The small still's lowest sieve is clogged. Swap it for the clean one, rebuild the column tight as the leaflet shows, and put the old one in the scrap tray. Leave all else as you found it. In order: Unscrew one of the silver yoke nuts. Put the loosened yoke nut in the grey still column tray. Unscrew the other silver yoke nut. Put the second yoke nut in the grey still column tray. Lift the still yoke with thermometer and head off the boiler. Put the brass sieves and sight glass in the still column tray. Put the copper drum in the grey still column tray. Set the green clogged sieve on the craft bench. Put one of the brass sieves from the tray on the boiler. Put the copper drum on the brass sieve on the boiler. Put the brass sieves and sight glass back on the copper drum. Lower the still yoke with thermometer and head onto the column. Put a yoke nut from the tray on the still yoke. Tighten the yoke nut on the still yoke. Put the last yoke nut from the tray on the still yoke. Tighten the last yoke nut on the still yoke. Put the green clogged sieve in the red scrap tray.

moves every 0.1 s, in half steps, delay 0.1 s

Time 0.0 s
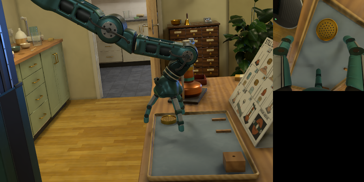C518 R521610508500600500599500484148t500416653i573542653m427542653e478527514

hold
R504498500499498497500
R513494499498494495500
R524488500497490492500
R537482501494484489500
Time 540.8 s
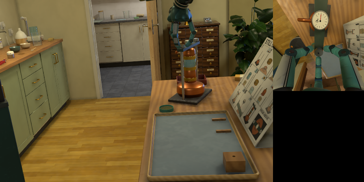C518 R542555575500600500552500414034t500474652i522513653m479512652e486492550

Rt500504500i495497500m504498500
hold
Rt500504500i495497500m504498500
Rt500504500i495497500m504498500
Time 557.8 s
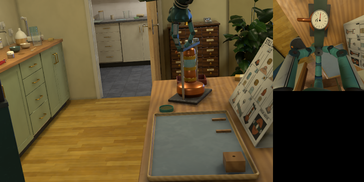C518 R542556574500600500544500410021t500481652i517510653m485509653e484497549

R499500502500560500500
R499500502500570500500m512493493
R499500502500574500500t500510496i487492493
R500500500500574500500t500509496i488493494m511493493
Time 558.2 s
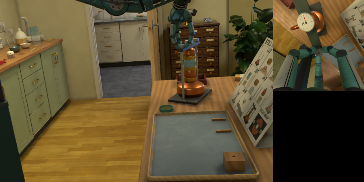C518 R542556575500600500505500400020t500481652i517510653m485508653e478512548

R500500500500572500500
R500500500500572500500
R498500499500572500500
R498500499500572500500
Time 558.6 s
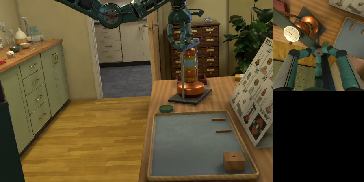C518 R542556575500600500454500411020t500481652i517510653m485509652e472521549

R500500500498572499500
R500500500498562499500
R500500500500548500500m511493494
R500500500500530500500
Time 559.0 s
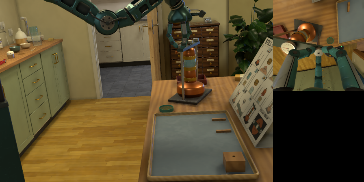C518 R542556575500600500419500441020t500481652i517510653m485509652e469525552

Ri488492494
hold
hold
Rt500506497i492495496m507495496
R500498500t500501499i498499499m502499499
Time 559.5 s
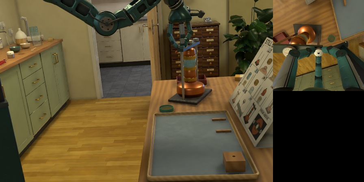C518 R542556575500600500414500449023t500480652i518510653m484509653e468525552

Rt500499500i501500500m499500500
Rt500499500i501501500m499501500
Rt500498500i501501500m498501500
Rt500497500i502501500m498501500
Rt500495500i504503500m495503500
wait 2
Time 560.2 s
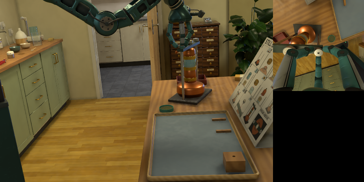C518 R542556575500600500414500449032t500475652i521512653m480512653e468525552

Ri501501499m498501500
R498500499500494500500
R498500499500474500500
R499500497500448500500
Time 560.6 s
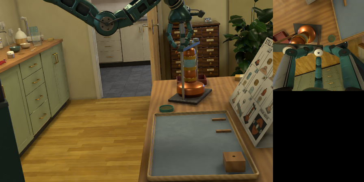C518 R542556575500600500418500443035t500474652i522513652m478513653e469525552

R501500498500420500500
R501500498500402500500
R503500499500394500500
R503498499502392501500
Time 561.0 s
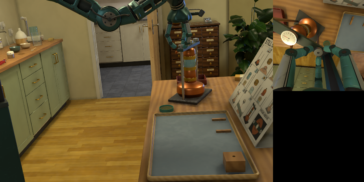C518 R542556575500600499470499405035t500474652i523513652m478513653e474518548

R503498499502396501500
R502498501502402501500
R502498501500420500500
R500498500500440500500
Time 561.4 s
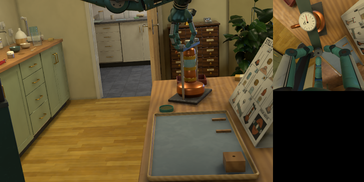C518 R542555574500600500537500407035t500474652i523513652m478513653e483500549

R497500501500464500500
hold
hold
hold
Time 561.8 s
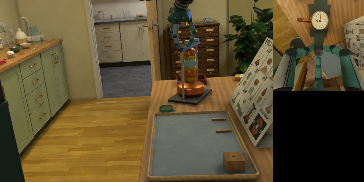C518 R542555575500600500551500414035t500474652i523513652m478513653e486492549

Rt500504500i497498500m504498500
Rt500505500i496498500m505497500
hold
Rt500505500i496498500m505497500
Rt500505500i496498500m505497500
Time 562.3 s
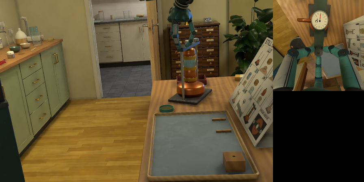C518 R542555575500600500551500414025t500480652i519511652m483510653e486492549

Rt500505500i496498500m505497500
R500500500500504500500t500502499i498499499m503498498
R500502500500518500500t500506497i492495496m509495495
R501502498500534500500t500511494i486492492m515491491
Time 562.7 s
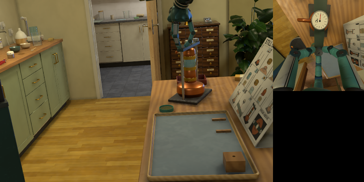C518 R542555575500600500549500413022t500481653i518510653m484509653e485496549

R500500500500552500500t500513493i484491491m517490490
R500500500500566500500t500513494
R500500500500572500500
R498500499500574500500
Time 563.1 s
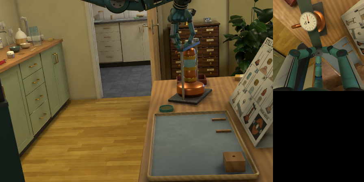C518 R542556575500600500505500400020t500482652i517510652m485509652e479511548

R498500499500574500500
R498500499501572498500
R498500499500572500500t500512495i486492493m515491492
R498500499500572500500t500510495i488493494m513492493
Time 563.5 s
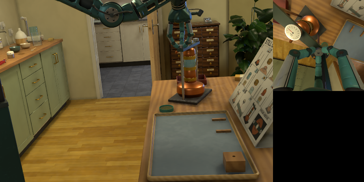C518 R542556575500600500460500408020t500482652i517510652m485509652e473521549

R498500499500572500500t500512495i486492493m515491492
R498500499498568499500t500513494i485491492m516491491
R498500499500556500500
R498500499500538500500
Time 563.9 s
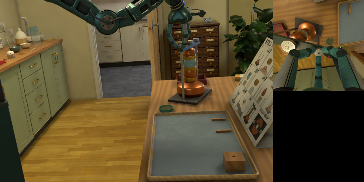C518 R542556575500600500421500438020t500482652i517510652m485509652e469525551

R498500499500520500500t500512495i486492493m515491492
Rt500509496i490494495m511493494
Rt500510495i488493494m513492493
Rt500512494i487492493m515491492
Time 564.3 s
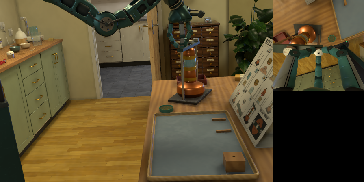C518 R542556575501600500414501449020t500482652i517510652m485509652e468526552

Rt500508497i491494496m510494495
Rt500502499i498499499m502499499
Rt500499500i501500500m499500500
Rt500499500i501501500m499501500
R498500499t500498500i502501500m498501500
Rt500498500i502501500m498501500
Rt500495500i504503500m495503500
Rt500495500i503502500m495503500
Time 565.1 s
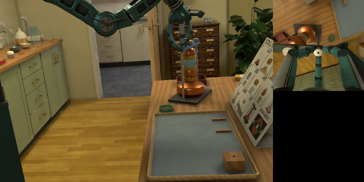C518 R542556575500600500414500449027t500478653i519511652m482510653e468526552

Rt500497500
hold
R500500500500494500500
R500498500500474500500
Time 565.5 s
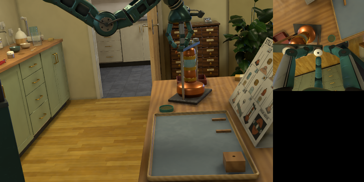C518 R542556575500600500414500449035t500474653i522513652m478513653e468526552

R500498500500448500500
R501500498500420500500
R501502498500402500500
R503500499500392500500
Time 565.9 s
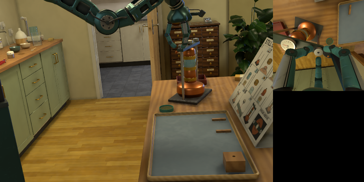C518 R541556575500600500452500412035t500474653i522513652m478513653e472521549

R502498501500392500500
R503498499500396500500
R502498501502402501500
R502498501502420501500
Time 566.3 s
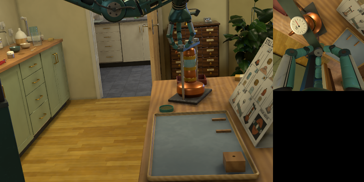C518 R542556574500600499516499401035t500474653i522513652m478513653e481506548

R500498500500440500500
R498500499500464500500
hold
hold
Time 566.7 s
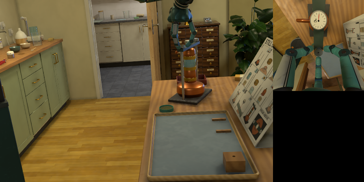C518 R542556575500600500551500414035t500474653i522513652m478513653e486492549

hold
Rt500505500i497498501m504498500
Rm505497500
Rt500505500i496498500
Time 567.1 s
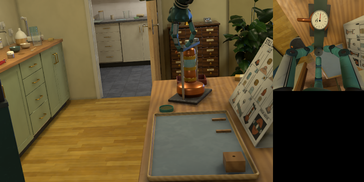C518 R542556574500600500551500414029t500477653i520512653m480511653e486492549

Rt500506500i495497500m505497500
Rt500505500i495497500m505497500
Rt500501500i498499500m505497500
R500500500500506500500t500504498i495497498m504498498
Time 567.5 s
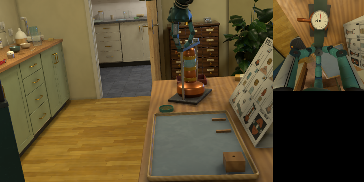C518 R542555575500600500551500414022t500481653i518510654m484509654e486492549

R500502500500518500500t500511494i486492492m513493492
R500502500500536500500t500519491i478487486m521488486
R500500500500554500500t500521489i475485483m524486484
R499500502500568500500i476486485
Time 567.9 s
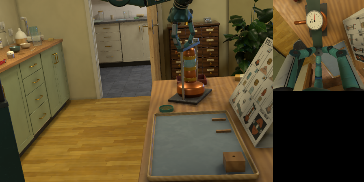C518 R542556575500600500529500404019t500482652i516509652m485509652e482504548

R499500502500572500500
R498500499500572500500
R498500499500572500500t500519490i476486485
R497500501500574500500
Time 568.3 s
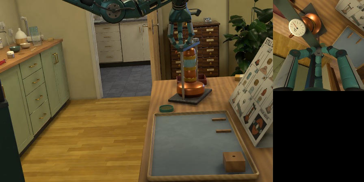C518 R542556575500600500478500402019t500482652i516509652m485508652e475517548

R497500501500574500500
R498500499500572500500
R498500499500572500500
R497500501498568499500
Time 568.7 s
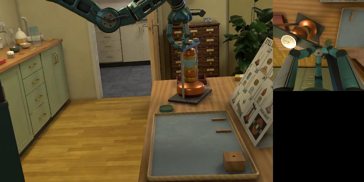C518 R542556575500600500432500427019t500482652i516509652m485508652e470524550

R497500501498554499500
R497500501500536500500
R498500499500518500500
hold
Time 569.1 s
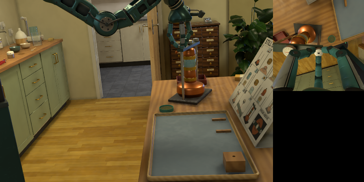C518 R542556575501600500414501449019t500482652i516509652m485508652e468526552

hold
Rt500517492i480488488m520488488
Rt500507497i491495496m509495496
R496498500t500499500i500500501m499500500
Rt500499500i501500500
Rt500499500i501501500m498501500
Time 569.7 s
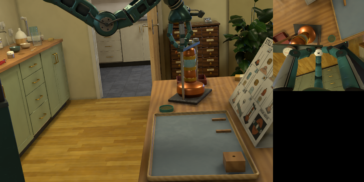C518 R542556575501600500414501449023t500479653i518510653m484509652e468526552

Rt500499499i501501499
Rt500497499i503502499m496502500
R500500500t500495499i505503499m495503500
Rt500495500i504502500m495503500
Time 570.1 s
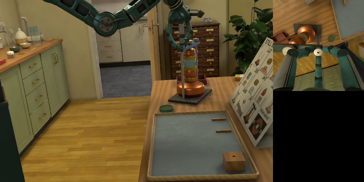C518 R541556575500600500414500449029t500476652i520512652m481511652e468526552

Rt500497500
R500500500500498500500
R500498500500482500500t500501500
R500498500500460500500
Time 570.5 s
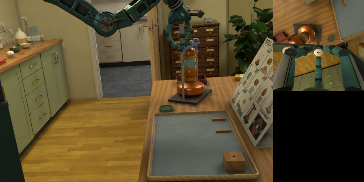C518 R541555575500600500419500442035t500474652i523513652m478513652e468525552

R501500498500432500500
R501502498500408500500
R503500499500394500500
R503498499500390500500
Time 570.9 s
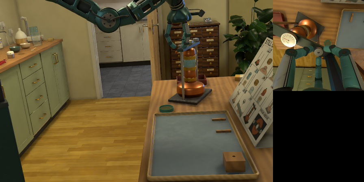C518 R541556575501600499463500407035t500474652i523513652m478513652e473520549

R503498499502392501500
R502498501502396501500
R502500501500412500500
R500500500500432500500
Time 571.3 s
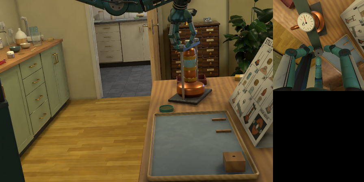C518 R542556575501600500539500408035t500474652i523513652m478513652e482503549

R498500499500456500500
hold
hold
R500500500499500502500
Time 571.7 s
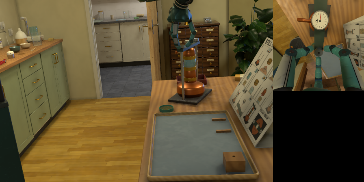C518 R542556575501600500551500414035t500474652i523513652m478513652e485493549

Rt500504500i496498500m504498500
R500498500500500500500
Rt500504500i496498500m504497500
Rt500504500i496498500m504497500
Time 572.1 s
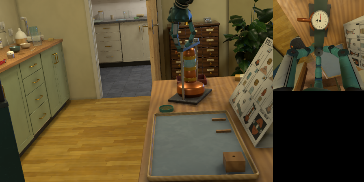C518 R542556575500600500551500414027t500478652i519511652m481511653e486492549

Rt500504500i496498500m504497500
Rt500504500i496497500m504497500
Rt500499500i499499500m501499500
Rt500508496i489493494m511494494
Rt500516492i479488487m520488487
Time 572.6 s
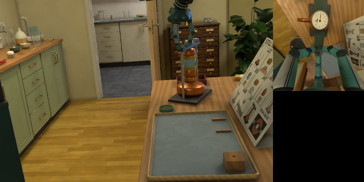C518 R542555575500600500551500414022t500481652i517510653m484509653e486492549

Rt500521489i473484482m526485482
R499500502500510500500
R500500500500524500500t500514494i482489490m517490490
R500500500500542500500t500513494
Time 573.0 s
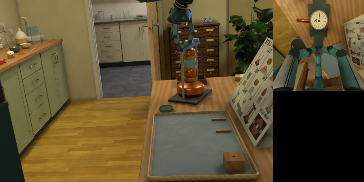C518 R542556575500600500545500410019t500482652i516509652m485509652e484497549

R500500500500558500500
R498500499500570500500
R499500502500572500500t500516492i479488488m520488488
R499500502500574500500t500514493i482489489m517490490
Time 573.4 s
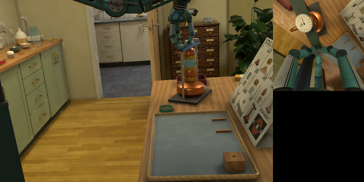C518 R542556575500600500500500400019t500482652i516509652m485509652e478512548

R497500501501574498500t500516492i479488487m520488488
R497500501501574498500t500514493i482489489m517490489
R497500501500572500500
R498500499499572502500t500516492i479487487m520488488
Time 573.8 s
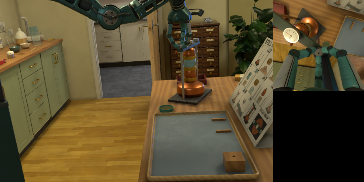C518 R542556575500600500450501413019t500482652i516509652m485508652e472521549

R498500499500572500500t500518491i477486485m522487486
R498500499500564500500t500520489i475485483m524486484
R498500499500550500500i475485483
R498500499498532499500i475485483
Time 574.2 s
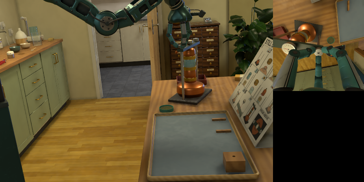C518 R542556575500600501418501443019t500482652i516509652m485508652e468525551

Ri475485483
hold
R498498499499502502500
hold
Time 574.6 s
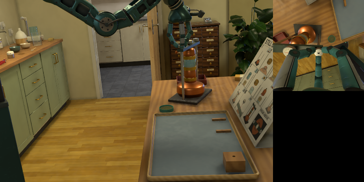C518 R542556575500600500414500449019t500482652i516509652m485508652e468526552

Rt500519490i476485484m523486485
Rt500509496i488493494m512493494
Rt500499500i499500500m501500500
Ri501500500m499500500
Rt500499500i501501500m499501500
Rt500499499i501501499m498501499
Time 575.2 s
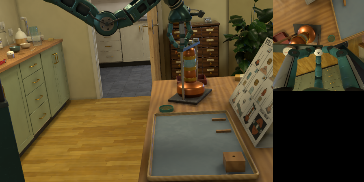C518 R542555575500600500414500449023t500480652i518510653m484509652e468525552

Rt500498499i502501499m497502499
Rt500495500i504502500m495503500
Rt500495501
Rt500497501
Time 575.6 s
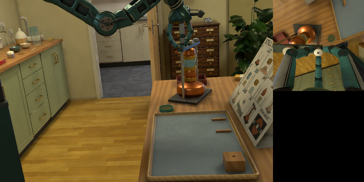C518 R542556575500600500414500449032t500475652i521512652m480512652e468525552

hold
Rm499501500
hold
R500500500500490500500
R500500500500474500500
R501500498500452500500
